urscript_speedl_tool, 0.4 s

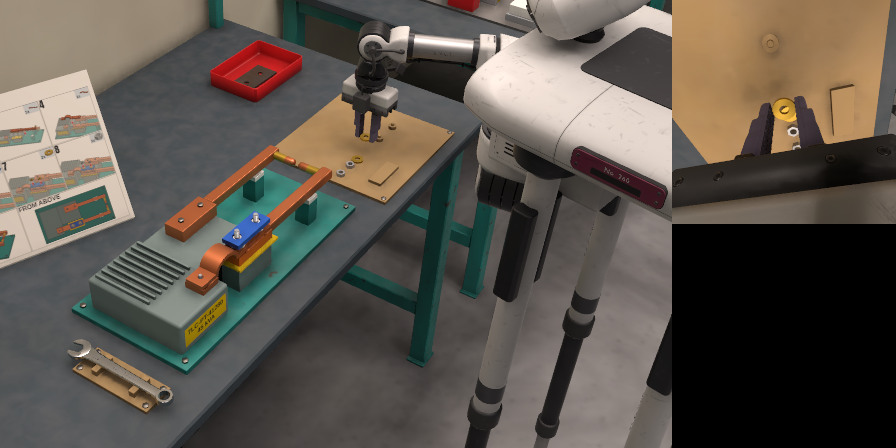R 118 1134 1700, -1 100 0, 84 1 -54, 25. Base. Camera 2044, 3 63 77, 100 -5 0

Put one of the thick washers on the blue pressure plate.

speedl(in_tool([-0.104, 0.006, -0.185, 0.00, 0.00, 0.00]), a=5)
rq_move(255)
set_base([0.000, 0.000, 0.000])
